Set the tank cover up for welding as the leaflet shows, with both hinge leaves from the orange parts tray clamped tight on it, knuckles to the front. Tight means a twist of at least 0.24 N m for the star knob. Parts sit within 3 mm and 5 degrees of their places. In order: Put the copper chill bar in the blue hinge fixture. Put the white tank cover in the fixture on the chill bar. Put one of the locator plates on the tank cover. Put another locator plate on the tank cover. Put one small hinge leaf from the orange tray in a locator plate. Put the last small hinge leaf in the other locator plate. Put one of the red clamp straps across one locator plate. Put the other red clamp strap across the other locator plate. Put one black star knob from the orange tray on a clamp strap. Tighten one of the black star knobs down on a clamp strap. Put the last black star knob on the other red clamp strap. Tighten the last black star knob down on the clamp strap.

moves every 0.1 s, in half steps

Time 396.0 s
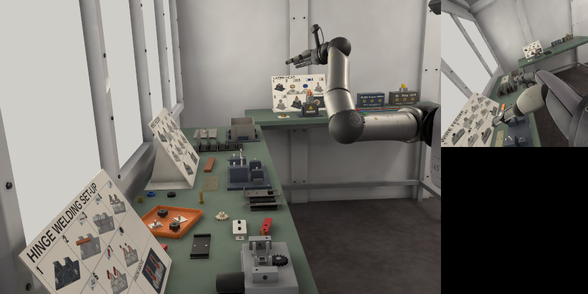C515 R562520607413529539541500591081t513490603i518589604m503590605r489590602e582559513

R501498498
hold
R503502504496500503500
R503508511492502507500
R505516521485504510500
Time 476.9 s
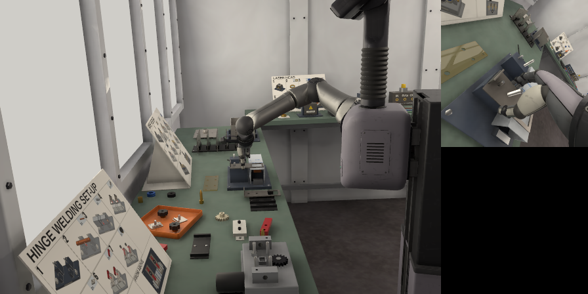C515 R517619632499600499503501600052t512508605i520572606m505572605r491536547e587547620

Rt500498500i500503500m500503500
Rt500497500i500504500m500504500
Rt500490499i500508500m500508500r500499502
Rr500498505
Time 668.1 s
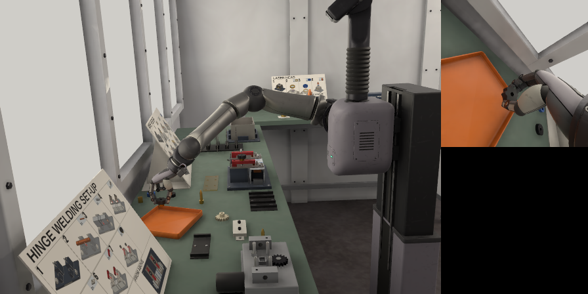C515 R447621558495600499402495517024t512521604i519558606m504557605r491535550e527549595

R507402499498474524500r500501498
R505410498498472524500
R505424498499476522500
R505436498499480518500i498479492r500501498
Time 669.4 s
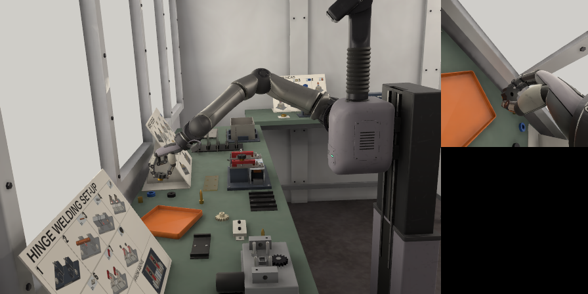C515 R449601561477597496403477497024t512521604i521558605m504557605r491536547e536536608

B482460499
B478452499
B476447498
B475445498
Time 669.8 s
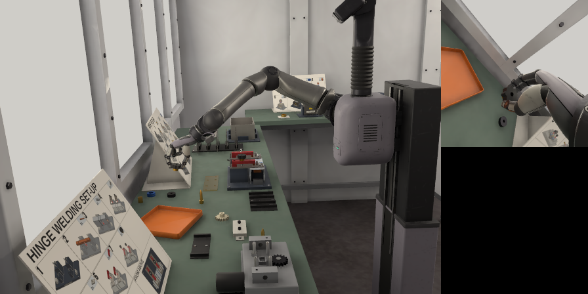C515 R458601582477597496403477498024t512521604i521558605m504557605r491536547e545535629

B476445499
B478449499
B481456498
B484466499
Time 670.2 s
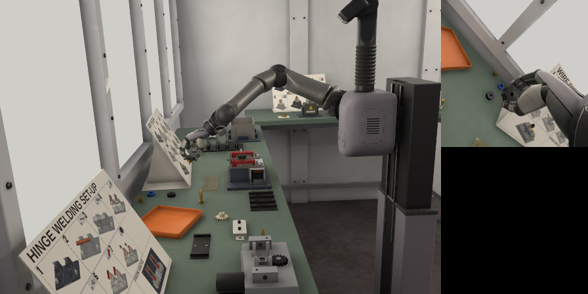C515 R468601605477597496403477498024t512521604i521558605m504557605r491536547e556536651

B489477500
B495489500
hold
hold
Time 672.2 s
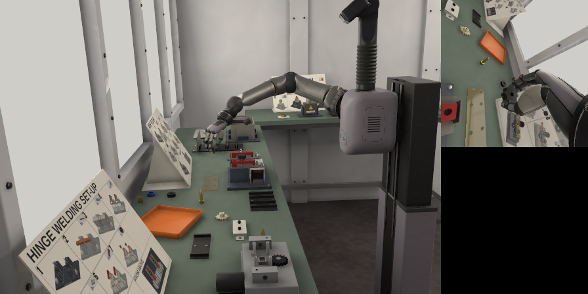C515 R489601632480598491435480427024t513521604i519558605m504556605r491536547e574547689

R529498531512454499500
R529498531512454499500
R530498530512454499500
R530496530510454499500
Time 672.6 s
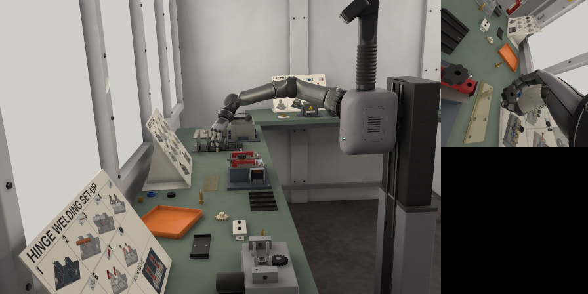C515 R494601637482598493457486411024t513521604i519558605m504556605r491536547e577552693

R530496530511454497500
R529496531511454497500
R530498530511454497500
R530498530511454497500
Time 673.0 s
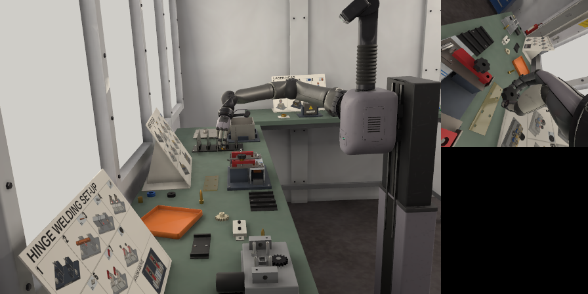C515 R499600643486599495484492402024t513521604i519558605m504556605r491536547e577554693

R530498530509454496500
R528498529509454496500
R529498531509456496500
R529498531510456494500
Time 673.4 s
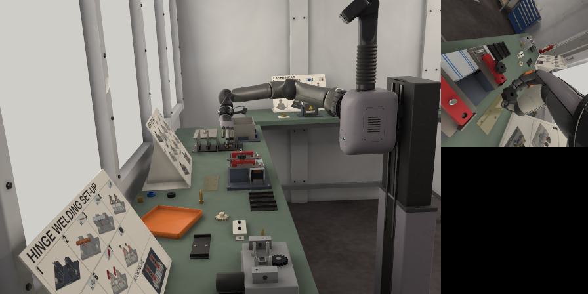C515 R504600649489599496511498401024t513521604i519558605m504556605r491536547e575554692

R532496533508456493500t503535484i498478492e489506492
R535496537508454493500
R537498541507454492500
R540498544505454491500
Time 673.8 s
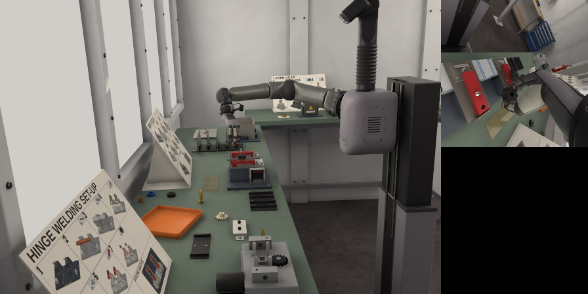C515 R510600655493600498535501406024t512521604i519558605m504557605r491536547e574555690

R543504546506456489500
R543510546504458488500
R532522533504470493500
R517532516502484496500
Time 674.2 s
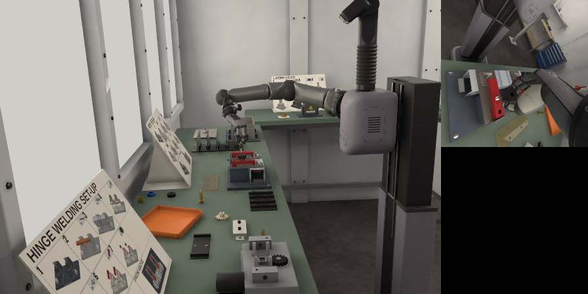C515 R517602663499600499557500418024t512521604i519558605m504557605r491536547e574555690

R507526504501494498500
hold
hold
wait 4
R498500495
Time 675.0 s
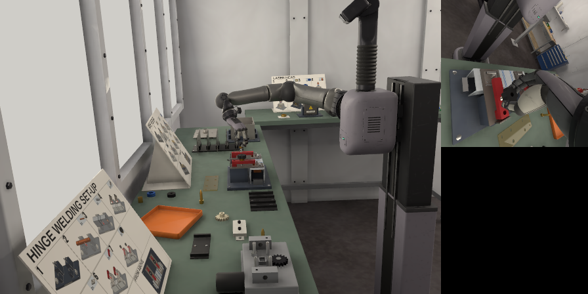C515 R517606664500600500559500419024t512521604i519558605m504557605r491536547e573556690

R498502492
R497502494
Rt502535484
hold
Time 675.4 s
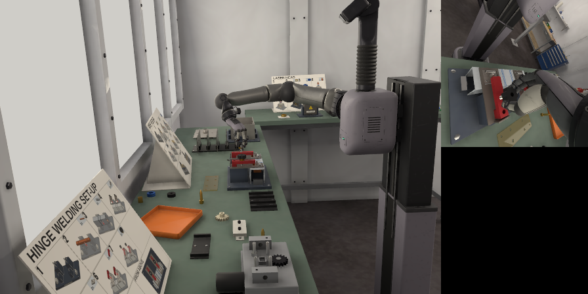C515 R517606663500600500559500419024t512521604i519558605m504557605r491536547e573556690

hold
hold
hold
hold
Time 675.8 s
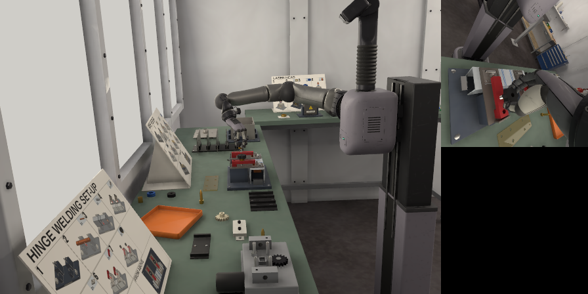C515 R517606663500600500559500419024t508521604i519557605m504557605r491536547e573556690

R504500497t507535485
R505504498
R505508498
R503510499
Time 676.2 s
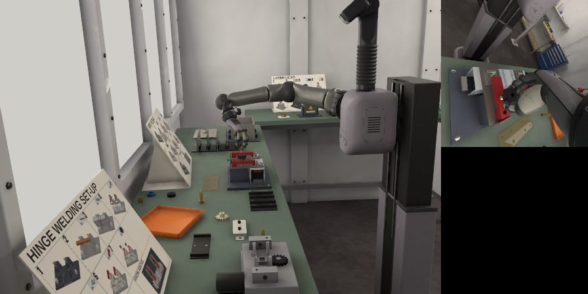C515 R517607663500600500559500419024t509521604i519557605m504557605r491536547e573557690

R501512498
R501512498
hold
hold
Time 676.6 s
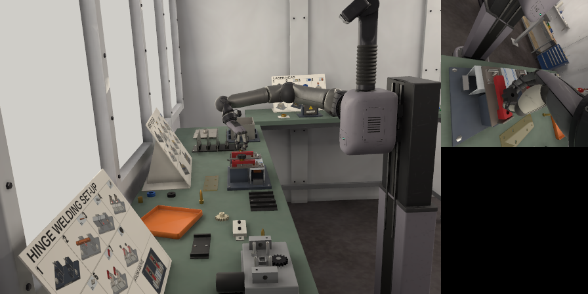C515 R517609663500600500559500419024t509521604i519557605m504557605r491536547e573557690

Rt507535484
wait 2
R501502498500546500500
R501502498500592500500
R503502499500626500500e595508567
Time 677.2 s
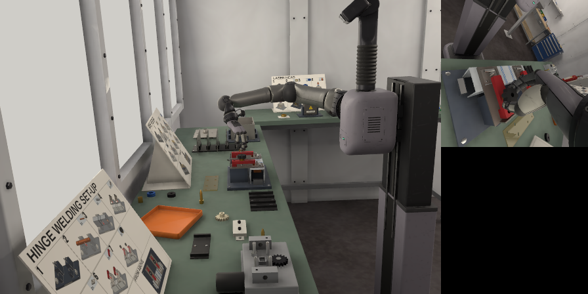C515 R517609663500600500539500408024t510521604i519557605m504557605r491536547e577557694

R503502499500636500500
R503502499500638500500
R503502499499636502500
R503502499497630501500
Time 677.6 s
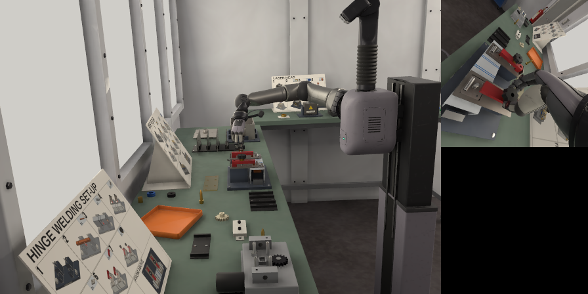C515 R517609663500600501460501408024t510521604i519558605m504557605r491536547e595558704

R503502499497624501500
R502502496497618501500t508535484
R502502496499616502500
R504502497499616502500e505508503
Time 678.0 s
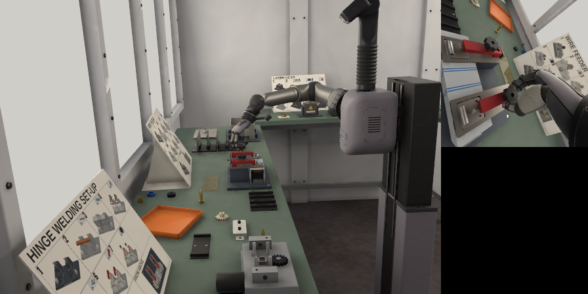C515 R517609663501600500409501458024t511521604i519558605m504557605r491536547e604560707

R504502497499622502500
R502502496500628500500
R502502496502634501500
R502502496502636501500
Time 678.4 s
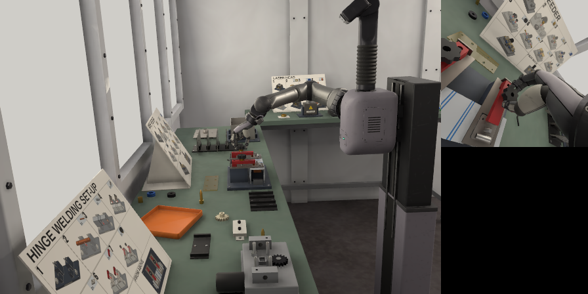C515 R517609663501600499405501531024t511521604i519558605m504557605r491536547e597558705

R502502496502638501500
R502502496502638501500
R502502496502638501500
R502502496503638499500e409464421
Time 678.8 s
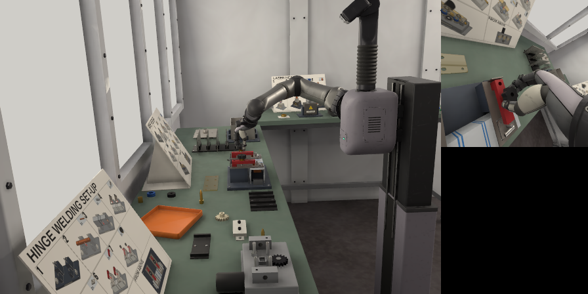C515 R517609663500600499459501591024t512521604i519558605m504557605r491536547e580551695

R502502496501638498500e419450413
R500502496501628498500e436444413
R500500496503588499500
R500500496503546499500
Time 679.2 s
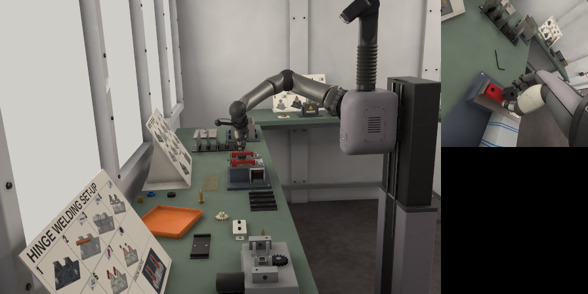C515 R517609663500600499526501597024t512521604i519558605m504557605r491536547e569543681

hold
hold
hold
R501500498500498500500t503526491i499484495m500489496e501492498
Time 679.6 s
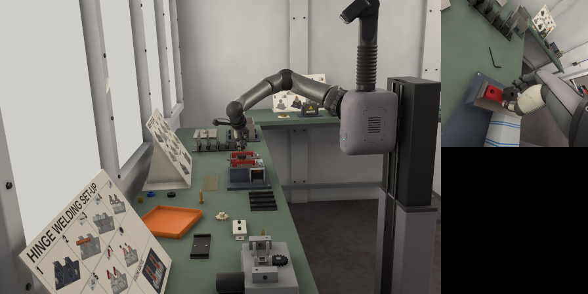C515 R517609663500600500537500593024t513521604i519558605m504557605r491536547e568543680

R501500498500494500500t501508498i500495499m500497499e502486496
R501500498500480500500t500499500i500501500m500501500e508478498
R501500498500460500500t500498500i499502500m500502500
R501500498499428502500t500497500i499503500m500503500
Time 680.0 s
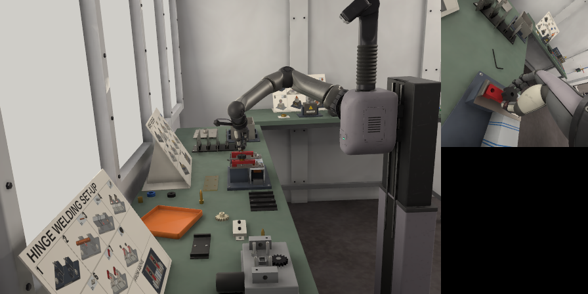C515 R517609663500600500527500596028t513518604i519560606m504558605r491536547e569539680

R501500498499400502500t500496500i500504500m500504500e549488544
R501498498500382500500t500493500i501507500m501509500r500499504
R502498496500374500500t500495500i501505500m501507500r501497505e573508567
R502498496500372500500t500498500i501501500m501503500r501498506
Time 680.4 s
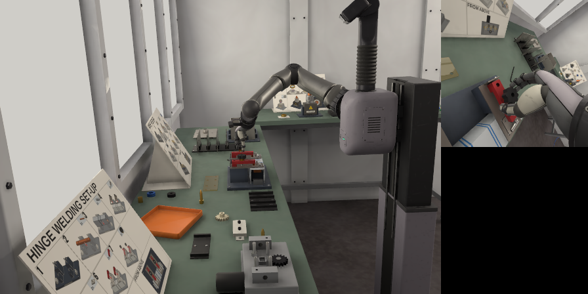C515 R517609663500600500462500593041t513513604i519567606m504566605r491535550e579538689

R502498496500372500500r500499505
R502498496502374501500e598556576
R502498496501374503500r500500502
R503498499501376503500
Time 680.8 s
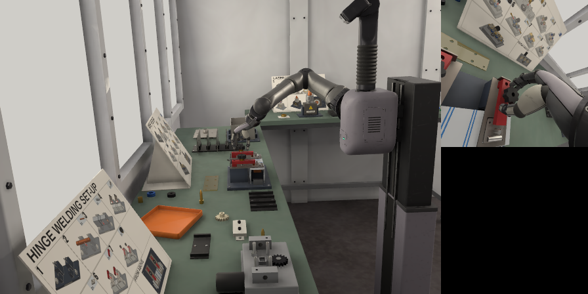C515 R517609663501600500408501540041t513513604i520566606m505566605r492534555e595546701

R501498498499380502500r500500501
R501498498499386502500
R498498499499390502500
R497498501501392503500
